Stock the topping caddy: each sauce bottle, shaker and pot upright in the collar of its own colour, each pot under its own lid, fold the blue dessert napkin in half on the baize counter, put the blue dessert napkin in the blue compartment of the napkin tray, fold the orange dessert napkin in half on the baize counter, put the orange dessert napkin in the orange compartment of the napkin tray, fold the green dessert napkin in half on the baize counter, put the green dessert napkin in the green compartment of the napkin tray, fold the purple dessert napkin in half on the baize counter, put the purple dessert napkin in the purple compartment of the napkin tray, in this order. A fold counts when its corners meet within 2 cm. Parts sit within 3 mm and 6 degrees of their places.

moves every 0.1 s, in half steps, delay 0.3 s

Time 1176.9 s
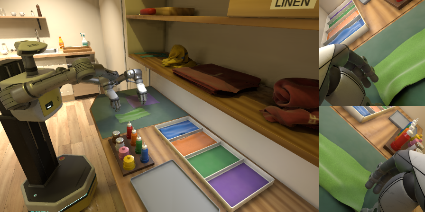C527 R420660542499600500562500422035t514525634i525576635m507576635r489544571e397570486 L464660572499600500448500585036t514476634i526423635m507423636r489456571e381641632

R500524506 L484522495
R500524506 L486524495
R498524504 L486526497
R498522502 L490522497
R500520500 L494518496
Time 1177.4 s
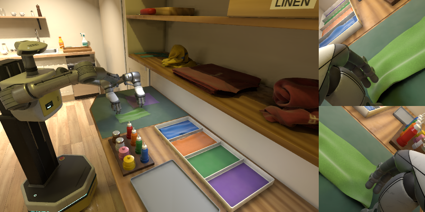C527 R420667544498600501562502422035t514525634i525576635m507577635r489544572e397575489 L460667572499600501448498585036t514476634i526424635m507423636r489456571e378645633

R498514500 L496514498
R498510498 L496510500
hold
L498500498
hold
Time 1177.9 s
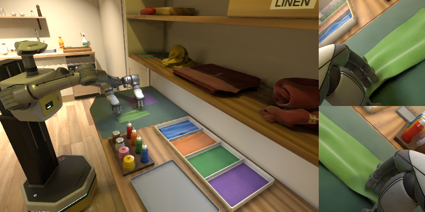C527 R420672544498600501562502422035t514525634i525576635m507577635r489544572e398579490 L459672571499600501448498585036t514476634i526424635m507423636r489456571e376647634

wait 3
R498500498 L498500498
R498502498 L498502498
R498502498 L498502498
R498502498 L498502498
R498504498 L498504498
L498504498
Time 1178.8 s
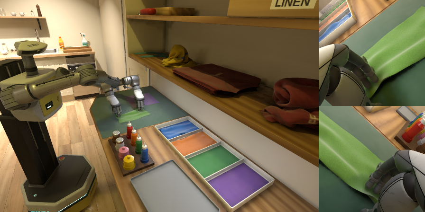C527 R420673544498600501562502422035t514525634i525576635m507576635r489544572e398579490 L459672571499600501448498585036t514476634i526424635m507423636r489456571e376648633

R498502498 L498504500
hold
Ri501501500m500501501
hold
Li500499500
hold
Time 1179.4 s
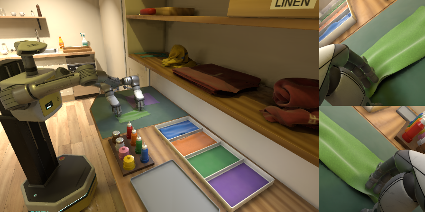C527 R420673544499600501562501422035t514525634i526576635m507576635r489544572e398579490 L459673571499600501448499585036t514476634i526424635m507423635r489456571e376648633

L498504498i500499501
Rm501502501 L500504496
R500502496i500501501 L502504494
L501504492m501499500
R502504496 L501504490i500497500
R502504494m500502501 L503504490i500495501
Ri500502500 L503502490
Ri500503500 Li500493501m500498501
R500502496m499503501 Li501493501
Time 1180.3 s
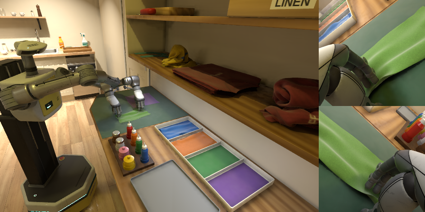C527 R421673544499600501562501422035t514525634i526575636m507576635r489544572e398579490 L459673570499600501448499585033t514476634i525427635m507424635r489456571e377648632

Ri500504500 Li501492501m499498501
hold
hold
Ri500502501
Ri500501501
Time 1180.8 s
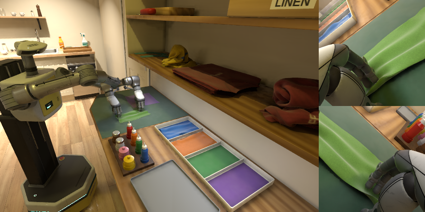C527 R421673544499600501562501422035t514525634i526577635m507576635r489544572e398579490 L460673570499600501448499585035t514476634i525424635m507424635r489456571e377648632

Rm500504501
Rt500503500i500498500m500498500 Lt501496500i500501500m500502500
R500504496500500498500t501506500i500494500m500493500 L500504494498500498500t501493500i500506500m500506500
R502504494t501509500i500491500m500490500 L501504492t502490500i500510500m500510500
R500502496500498498500t501504500i500494500m500495500 Lt501496500i500507500m500505500
R500502496t500503500i500493499m500495500 L500502496t501496500i500505500m500505500
R500502498500500500500t500502500i500495499 L500502496i500502500m500501500
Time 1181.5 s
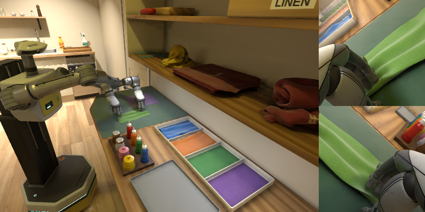C527 R421673543500600500562500422026t515530634i526573636m506571635r489544572e398579490 L460673569500600499448500585024t515469634i525428635m507429635r489456571e377649632

R500502496t500503500 L500502494t501488497i499507498m500506498r500500498
R500502496t500502500i500499500m500499500 L500504494t500499500i500503500m500502500r500501500
R502502494t501510497i499495499m500495498r500500498 L500502494t500495498i500504499m500503499
Rt500501500i500499500m500500501r500500499 L500502496t501488496i499508498m500506498r500500498
R500504496t500505499i500498500m500498500r500500499 L502504496t499503501i500499501m500499501r500500501
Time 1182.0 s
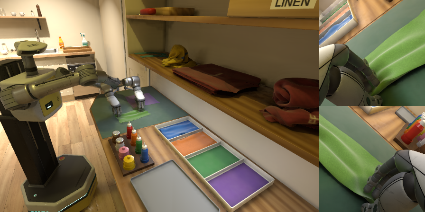C527 R422673542500600500562500422015t516534634i526566635m506566635r489544572e398579489 L461673567500600499448500585009t517460633i525434635m507436634r489456570e378649631

Rt499495502i500502501m500502501r500500501 Lt499500500i500501500m500501500r500499499
Rt500499500i500501500m500500501 Lt499500500i500501500m500501500r500500497
Rt500504499i500498500m500498500r500500499 Lt499505501i501496501m500497501r500500501
Rt500499500i500502501m500502501r500500501 Lt499506502
R498498498m501504501r500500501 L498498498i501494502
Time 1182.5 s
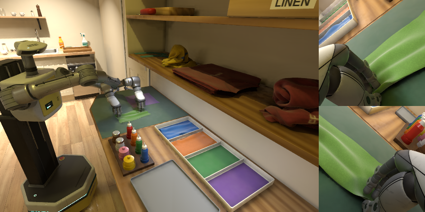C527 R422673542500600500562500422011t516537634i525564635m506564634r489544571e398579489 L461673567500600500448500585004t517459632i525438634m507438634r489456569e378649630

Ri500504501r500500501 Lm500497501
R500500498i501503501m501504501 Li501495501m500497501
Li501495501
Rm500502501
hold
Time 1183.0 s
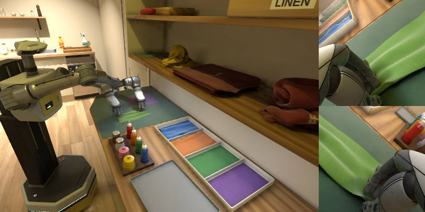C527 R422673542500600500562500422013t516536634i525565635m507566635r489544572e398579489 L461673567500600500448500585013t516464634i525435635m507435635r489457572e378649630

Rt500501500i500498500m499499500 Lt500497500i500500501m500501501
R500502496t501504500i500494500m500495500 L500502496t501495500i500504500m500504500
R500504496m500495500 L502504494t501495500i500505500m500505500
R500506496i500494499m500495500 L502504494t501495500i500505500m500505500
Rt500503500i500493499m500495500 L500504496t501496500i500505500m500505500
Ri500495500m500495500 L500502496t501495500i500505500m500505500
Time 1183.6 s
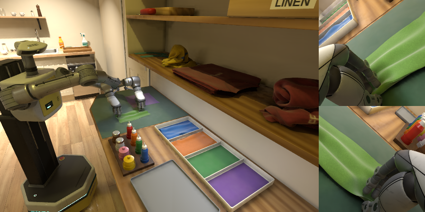C527 R423673541500600500562500422007t517539634i526562636m507563635r489544572e398579488 L462673566500600500448500585007t517460634i526437635m507438635r489457572e379649630

R496504500t501503500i499500500m500495500 L498502498t501495500i500505500m500505500
R498502500t501504500m500495500 Lt501493500i500505500m500505500
Rt501505500m500495500 L498500498t501497499i500506499m500506499
R498502498t501505500m500495500 Lt501492498i499503499m500504498
R498500498t500503499i500498499m499498499 Lt502484495i498506498m499507496r500500498
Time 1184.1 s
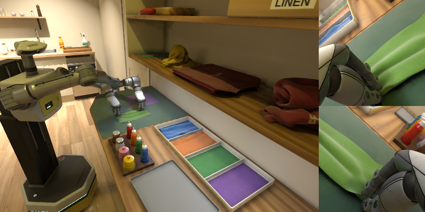C527 R423673541500600500562500422000t517541634i525558636m507556635r489544572e399579488 L462673566500600500448500585000t517458636i526444636m507443636r489457572e379649630

Rt501511496i499493498m499495497r500500498 Lt503477492i497508497m499509495r500500497
Rt502518494i499490497m499491495r500500497 Lt503476491i497510496r500500497
Rt502521493i498490497m499490495r500500497 Lt503477491r500500497
R498500498t502520493r500500497 Lt503477491r500500497
Rt502520493r500500497 L500498496t503477492r500500497
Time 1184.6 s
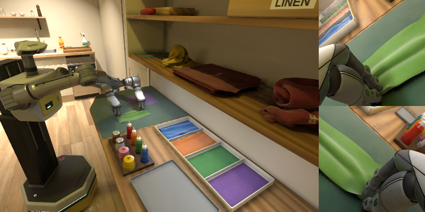C527 R423673541500600500563500422000t517541635i526557635m507555636r489544570e399579488 L462673566500600500448500585000t517457636i526445636m507445635r489457569e379648630

R496494500t502520493r500500497 L498492498t503477492r500500497
R494484502t502520493r500500497 L498484498t503478492r500499497
R494476504t502520493r500501497 L498476500t503478492r500499497
R494472504t502520493r500501497 L500472500t503478492r500499497
R496472502t502520493r500501497 L500470500t503478492r500499498
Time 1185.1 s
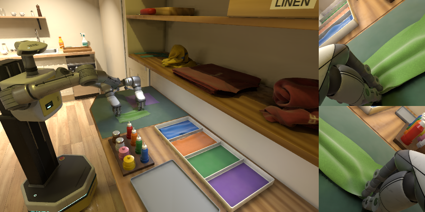C527 R422671542500600500562500422000t517542635i525557636m507555636r489544565e398578488 L462672566499600500448500585000t517456636i526444636m507445635r489456564e379648630

R496472500t502520493 L502470500t503478492r500499498
R496474500t502520493r500501498 L500472500t503478492r500498499
R498476500t502520492i498491496 L500474500t503478492
Rt502520492r500502499 L500482500t503478492
R498494498t502520492 Lt503478492
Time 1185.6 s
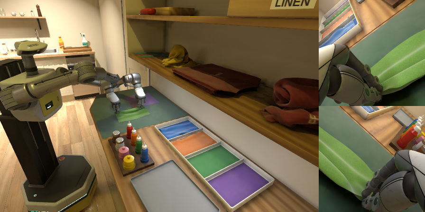C527 R422665543500600500562500422000t517542635i525557636m507555636r489545561e397574488 L463665566500600500448500585000t517456636i526444636m507445635r489454561e381644630

Rt502520493m499489495 Lt503478492
Rt502520493i498491497 Lt503478491
Rt502520493 Lt503478491
Rt502520492m499489494 Lt503478492
Rt502520492 Lt503478492
Rt502520492 Lt503478492
Rt502520492 Lt503478492
R498494498t502521493 L498494498t503478492
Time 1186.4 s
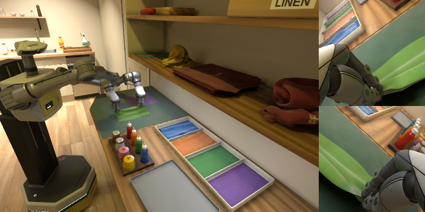C527 R422663543500600500562500422000t517542635i526556636m508555636r489547560e397573488 L463663567500600500448500585000t517456636i526444636m507445635r489453560e382643630

R498482498t502521493e500488502 L496482498t503478492e500486498
R498464498t502521493e500470502 L498464498t503478492e500468498
R498454498t502520492e500460502 L498454498t503478492e502458498
R498458498t502520492e502464502 L498456498t503478492e502460496
R498468498t502520492e502474502 L498468498t503478492e500468496
Rt502521492 L498484498t503478492
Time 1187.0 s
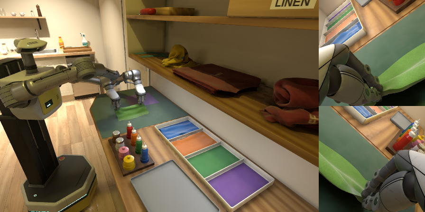C527 R422657543500600500562500422000t517542635i526556636m508555636r489547560e397567488 L463657567500600500448500585000t517456636i526444636m507445635r489453560e382637630

Rt502521492 Lt503478492
Rt502521492 Lt503478492
Rt502521492 Lt503478492
Rt502521492 Lt503478492
R498496496500500498500t502521492 L498496498498500498500t503478492
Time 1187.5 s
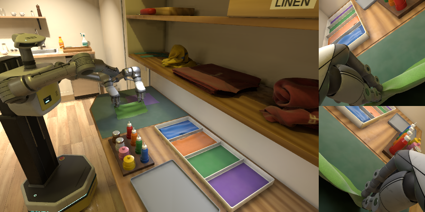C527 R422653543500600500562500422000t517542635i526556636m508555636r489547560e397563488 L463653567500600500448500585000t517456636i526444636m507445636r489453560e382633630

R502492494496500496500t502521492 L504492496494500496500t503478492
R507484490490502493500t502521492 L507486492490498495500t503478492
R511478485485502489500t502521492 L513476485485498491500t503478492
R513474483481502485500t502521492 L515470483481498487500t503478492
R515470481477504483500t502521492 L519468481477498485500t503478492
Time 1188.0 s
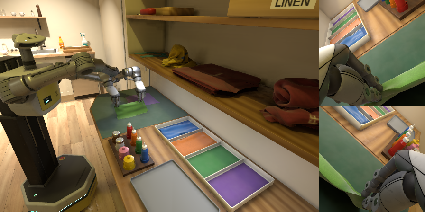C527 R423652542503600497562496422000t517542635i526556636m508555636r489547560e396562489 L464652566502600496447505585000t517456636i526444636m507445636r489453560e381634630

R517470479477504481500t502521492 L521470481475496484500t503478491m499509495
R521472479477504481500t502521492 L525474478475496484500t503478491
R525476478477504483500t502521493 L527478476477498485500t503478492
R529480476483502487500t502521493 L528482474481498489500t503478492
R532486474489500491500t502521492 L528486474487500491500t503478492
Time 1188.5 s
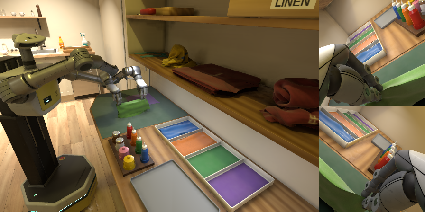C527 R428645536517596478557472423000t517542635i526556636m508555636r489547560e392558496 L470644560515596476447528580000t517456635i526444636m506446635r489453560e380639628

R534490472492500493500t502521492 L532488474492500493500t503478492
R534492474492500495500t502521492i497491496 L536490472492500493500t503478492
R537492476492500495500t502521492 L538492474492500493500t503478492
R537494476492500493500t502521492 L537492476492500495500t503479492
R535494476492500493500t502521492 L535492476492498495500t502479492
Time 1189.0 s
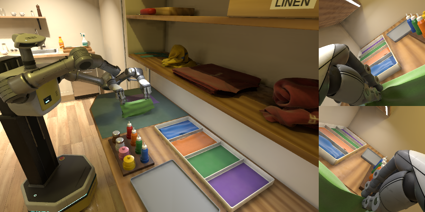C527 R438641530524591467554459426000t517542635i526556636m508555636r489547560e391558497 L479641554522591465450541576000t517456636i527444636m506446635r489453560e384640622

R534492474492500493500t502521492 L532494474492498493500t503479492
R536492474492500495500t502521492 L534492474492500493500t502479492
R536492474492500495500t502521492 L534492474494500494500t502479492
R536492474494498492500t502521492 L536494474494498494500t502479492
R534490472494498492500t502521492 L536494474492498493500t502479492
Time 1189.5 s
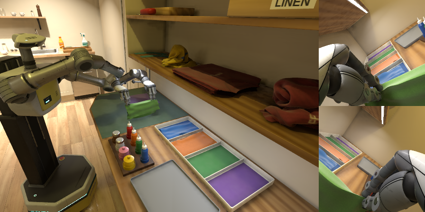C527 R448639523529587460551451430000t517542635i525556635m508555636r489547560e392559497 L490640547526587458452549573000t517455636i527444636m506446635r489453560e389639613

R534490472492500493500t502521492 L537492476492500493500t502479492
R534492472492500493500t502521492 L535488476492500493500t502479492
R534494474492500493500t502521492 L534490474492500493500t502479492
R532494474492500495500t502521492 L534490474492498495500t502479492
R531494476494500494500t502521492 L531492476494498494500t502479492
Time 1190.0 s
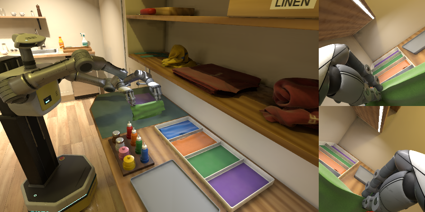C527 R458638517534582454548443434000t517542635i525556635m508555636r489547560e393561496 L500638541530582452455557569000t517455636i526444636m506446635r489453560e395636604

R525496480496500494500t502521492 L525492480496500494500t502479492
R517496487496500496500t502521492 L515494485496500496500t502479492
R509496491t502521492 L509494491t502479492
R502496496498500498500t502521492 L504496496t502479492
Rt502521492 Lt502479492
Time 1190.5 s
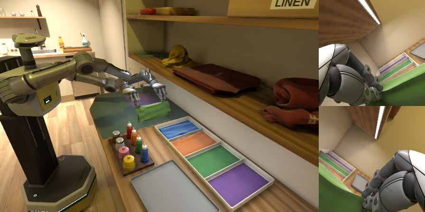C527 R466637511537578449546437437000t517542635i525556635m508555636r489547560e394564496 L508637535533578447457563565000t517455636i526444636m506446635r489453560e399632596

R498498498t502521492 Lt502479492
Rt502521492 Lt502479492
Rt502521492 Lt502479492
Rt502521492 Lt502479492
Rt502521492 L496498498t502479492
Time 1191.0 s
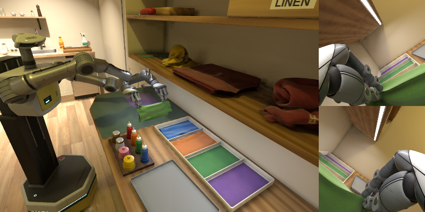C527 R467636511537577448545436438000t517542635i525556635m508555636r489547560e394564496 L509637535534578447457563565000t517455636i526444636m506446635r489453560e400632595

Rt502521492 Lt502479492
Rt502521492 Lt502479492
Rt502521492 Lt502479492
Rt502521492 Lt502479492
Rt502521492 Lt502479492
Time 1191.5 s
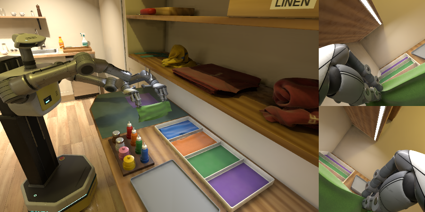C527 R467636511537577448545436438000t517542635i525556635m508555636r489547560e394564496 L509637535534578447457563565000t517455636i526444636m506446635r489453560e399632595

Rt502521492 Lt502479492
Rt502521492 Lt502479492
Rt502521492 Lt502479492
Rt502521492 Lt502479492
Rt502521492 Lt502479492
Rt502521492 Lt502479492
Rt502521492 Lt502479492
Rt502521492 Lt502479492
Rt502521492 Lt502479492
Rt502521492 Lt502479492
Rt502521492 Lt502479492
Rt502521492 Lt502479492
Rt502521492 Lt502479492
Rt502521492 Lt502479492
Rt502521492 Lt502479492
Rt502521492 Lt502479492
Rt502521492 Lt502479492
Rt502521492 Lt502479492
Rt502521492 Lt502479492
Rt502521492 Lt502479492
Rt502521492 Lt502479492
Rt502521492 Lt502479492
Rt502521492 Lt502479492
Rt502521492 Lt502479492
Rt502521492 Lt502479492
Rt502521492 Lt502479492
Rt502521492 Lt502479492
Rt502521492 Lt502479492
Rt502521492 Lt502479492
Rt502521492 Lt502479492
Rt502521492 Lt502479492
Rt502521492 Lt502479492
Rt502521492 Lt502479492
Rt502521492 Lt502479492
Rt502521492 Lt502479492
Rt502521492 Lt502479492
Rt502521492 Lt502479492
Rt502521492 Lt502479492
Rt502521492 Lt502479492
Rt502521492 Lt502479492
Rt502521492 Lt502479492
Rt502521492 Lt502479492
Rt502521492 Lt502479492
Rt502521492 Lt502479492
Rt502521492 Lt502479492
Rt502521492 Lt502479492
Rt502521492 Lt502479492
Rt502521492 Lt502479492
Rt502521492 Lt502479492
Rt502521492 Lt502479492
Rt502521492 Lt502479492
Rt502521492 Lt502479492
Rt502521492 Lt502479492
Rt502521492 Lt502479492
Rt502521492 Lt502479492
Rt502521492 Lt502479492
Rt502521492 Lt502479492
Rt502521492 Lt502479492
Rt502521492 Lt502479492
Rt502521492 Lt502479492
Rt502521492 Lt502479492
Rt502521492 Lt502479492
Rt502521492 Lt502479492
Rt502521492 Lt502479492
Rt502521492 Lt502479492
Rt502521492 Lt502479492
Rt502521492 Lt502479492
Rt502521492 Lt502479492
Rt502521492 Lt502479492
Rt502521492 Lt502479492
Rt502521492 Lt502479492
Rt502521492 Lt502479492
Rt502521492 Lt502479492
Rt502521492 Lt502479492
Rt502521492 Lt502479492
Rt502521492 Lt502479492
Rt502521492 Lt502479492
Rt502521492 Lt502479492
Rt502521492 Lt502479492
Rt502521492 Lt502479492
Rt502521492 Lt502479492
Rt502521492 Lt502479492
Rt502521492 Lt502479492
Rt502521492 Lt502479492
Rt502521492 Lt502479492
Rt502521492 Lt502479492
Rt502521492 Lt502479492
Rt502521492 Lt502479492
Rt502521492 Lt502479492
Rt502521492 Lt502479492
Rt502521492 Lt502479492
Rt502521492 Lt502479492
Rt502521492 Lt502479492
Rt502521492 Lt502479492
Rt502521492 Lt502479492
Rt502521492 Lt502479492
Rt502521492 Lt502479492
Rt502521492 Lt502479492
Rt502521492 Lt502479492
Rt502521492 Lt502479492
Rt502521492 Lt502479492
Rt502521492 Lt502479492
Rt502521492 Lt502479492
Rt502521492 Lt502479492
Rt502521492 Lt502479492
Rt502521492 Lt502479492
Rt502521492 Lt502479492
Rt502521492 Lt502479492
Rt502521492 Lt502479492
Rt502521492 Lt502479492
Rt502521492 Lt502479492 B502498500
Rt502521492 Lt502479492 B506493500
Rt502521492 Lt502479492 B511487500
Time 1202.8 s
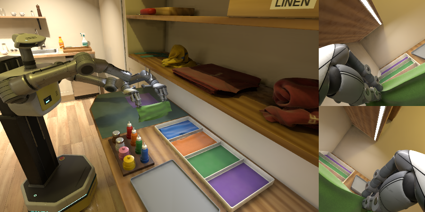C527 R467636511537577448545436438000t517542635i525556635m508555636r489547560e394564496 L509637535534578447457563565000t517455636i526444636m506446635r489453560e399632595

Rt502521492 Lt502479492 B515481500
Rt502521492 Lt502479492 B520475500
Rt502521492 Lt502479492 B525470500
Rt502521492 Lt502479492 B529465500
Rt502521492 Lt502479492 B532461499
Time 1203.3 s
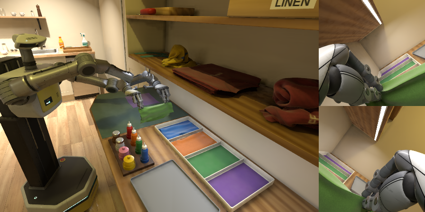C527 R473636503537577448545436438000t517542635i525556635m508555636r489547560e400564488 L515637527534578447457563565000t517455636i526444636m506446635r489453560e406632587

Rt502521492 Lt502479492 B535457499
Rt502521492 Lt502479492 B539453500
Rt502521492 Lt502479492 B542450500
Rt502521492 Lt502479492 B544447499
Rt502521492 Lt502479492 B545445499
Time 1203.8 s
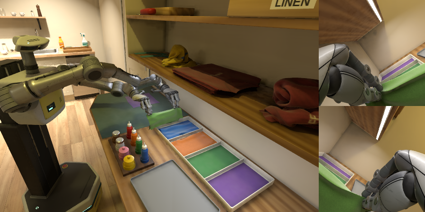C527 R490636482537577448545436438000t517542635i525556635m508555636r489547560e417564467 L532637506534578447457563565000t517455636i526444636m506446635r489453560e423632566

Rt502521492 Lt502479492 B546443500
Rt502521492 Lt502479492 B547442500
Rt502521492 Lt502479492 B548442499
Rt502521492 Lt502479492 B548442499
Rt502521492 Lt502479492 B547443500
